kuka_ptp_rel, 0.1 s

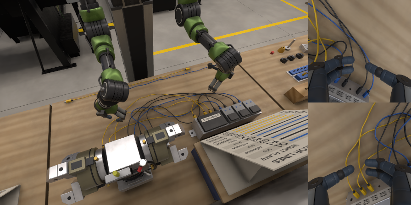R joints 0 9 84 -34 -108 -71, 490 -269 75, 0 6 -100, 43 90 5, 22, tips 0 -20 129, 12 19 130, -12 19 131. L joints 1 9 83 -34 -108 -71, 492 281 74, 0 -6 -100, -46 89 -6, 22, tips 0 20 129, 12 -19 131, -12 -19 131. Torso joints 798. Base. Camera 853 -192 691, -52 18 -84, 34 94 -1

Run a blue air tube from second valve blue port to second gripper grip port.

R: PTP_REL {A1 0.08, A2 -4.15, A3 4.78, A4 2.62, A5 -0.64, A6 5.95}
R: GRIP(22.0)
L: PTP_REL {A1 4.22, A2 -2.43, A3 3.10, A4 1.41, A5 -0.75, A6 1.87}
